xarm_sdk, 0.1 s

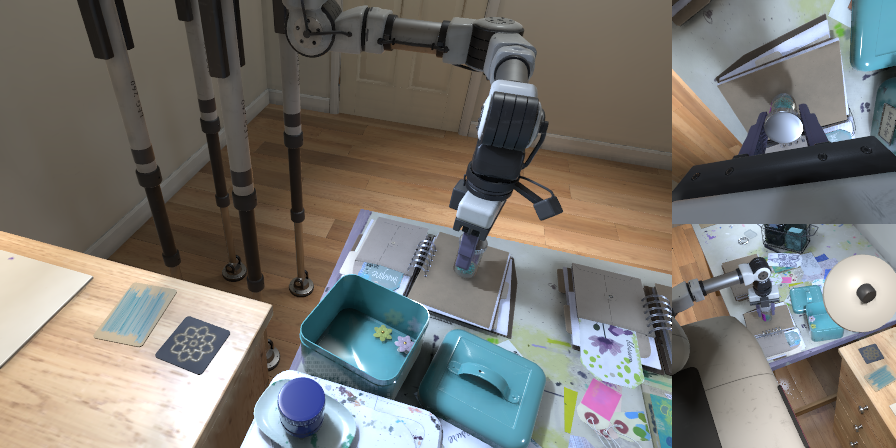R 627 -364 61, 0 0 -100, -25 -97 0, 42. Camera 563 -915 528, -21 74 -63, 95 30 3
arm.set_servo_cartesian([627.0, -363.5, 61.5, -179.9, -0.2, -14.4])
arm.set_gripper_position(322)

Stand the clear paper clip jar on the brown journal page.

arm.set_servo_cartesian([626.6, -363.9, 57.8, -179.9, -0.2, -14.4])
arm.set_gripper_position(278)
